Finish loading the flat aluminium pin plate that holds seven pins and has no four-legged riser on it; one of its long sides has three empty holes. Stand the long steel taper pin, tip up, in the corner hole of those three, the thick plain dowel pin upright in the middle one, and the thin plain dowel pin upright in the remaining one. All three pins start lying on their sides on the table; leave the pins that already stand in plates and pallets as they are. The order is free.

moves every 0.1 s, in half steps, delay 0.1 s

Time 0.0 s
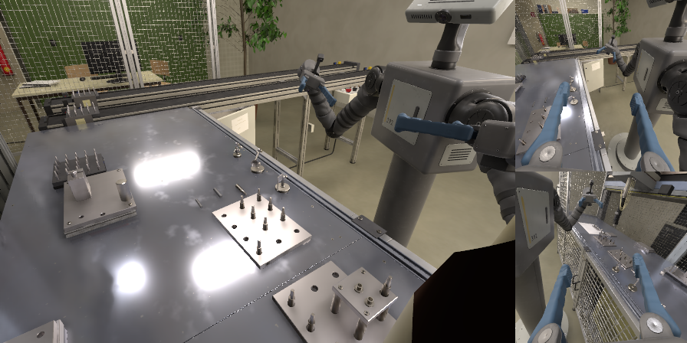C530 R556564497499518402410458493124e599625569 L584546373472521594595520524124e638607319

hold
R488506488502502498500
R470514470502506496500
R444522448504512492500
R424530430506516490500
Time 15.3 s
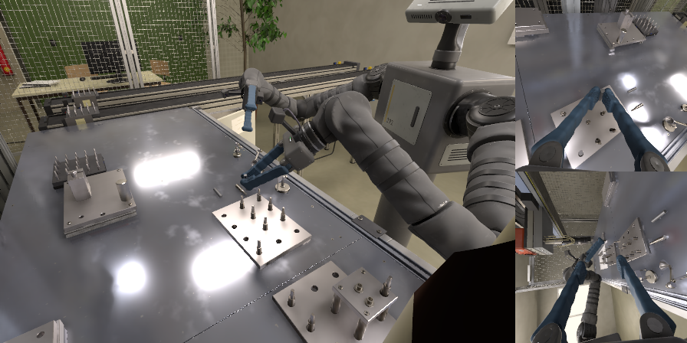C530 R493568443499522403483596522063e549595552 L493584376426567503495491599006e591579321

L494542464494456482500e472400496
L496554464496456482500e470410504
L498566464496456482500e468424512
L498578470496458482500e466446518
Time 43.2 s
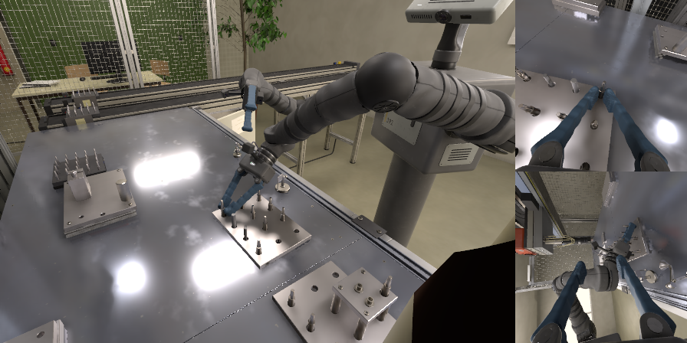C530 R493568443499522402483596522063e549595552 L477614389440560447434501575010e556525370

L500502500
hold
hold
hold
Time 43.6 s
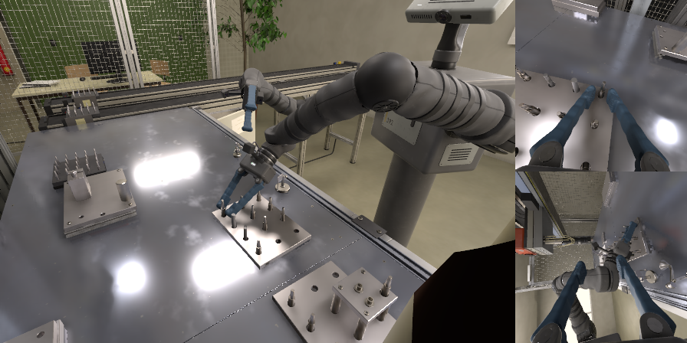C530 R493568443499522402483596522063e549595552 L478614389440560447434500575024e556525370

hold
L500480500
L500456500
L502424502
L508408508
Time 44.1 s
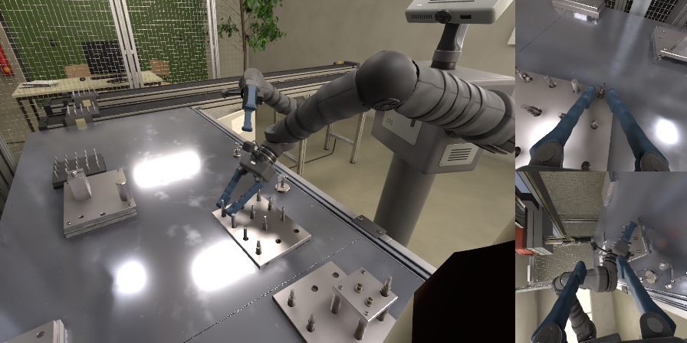C530 R493568443499522402483596522063e549595552 L478611389440560447434501575024e558522369

L524406522
L542412538500498500521
L554426550e526434528
L558440552
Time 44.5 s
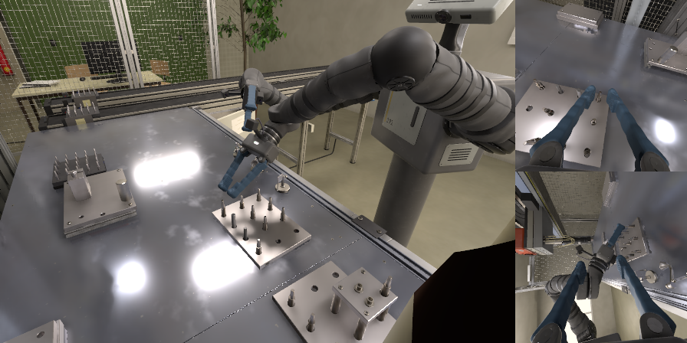C530 R493568443499522402483596522063e549595552 L482596393440560447434500575024e563511370

L550452544
L538464534
L522476520
hold
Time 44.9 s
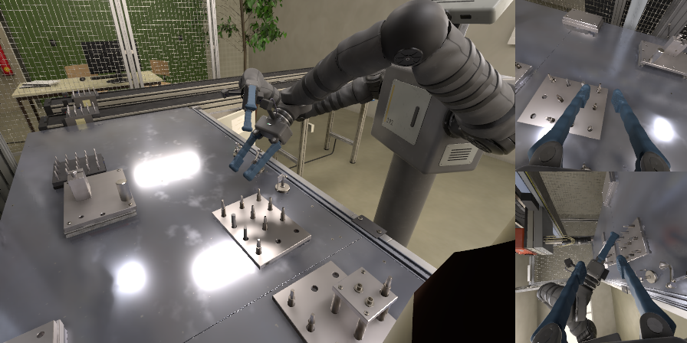C530 R493568443499522402483596522063e549595552 L490588400440560447434500575045e565505374

hold
hold
L500500500
hold
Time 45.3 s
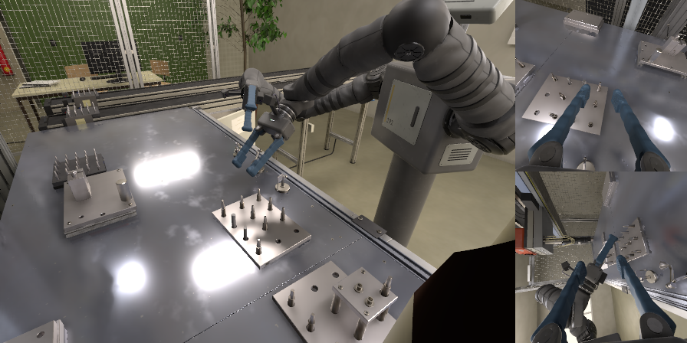C530 R493568443499522402483596522063e549595552 L490587401441560447434500575045e566504374

hold
hold
hold
hold
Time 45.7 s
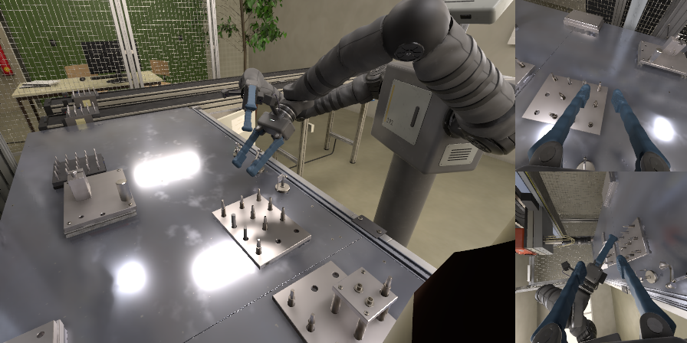C530 R493568443499522402483596522063e549595552 L490587401441560447434501575045e566504374

hold
hold
hold
hold
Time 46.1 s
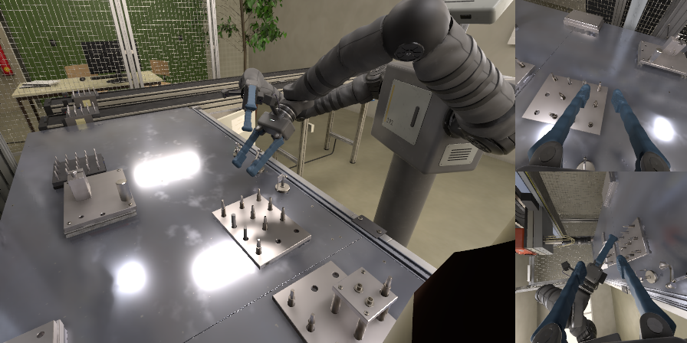C530 R493568443499522402483596522063e549595552 L490587401441560447434501575045e566504374

done
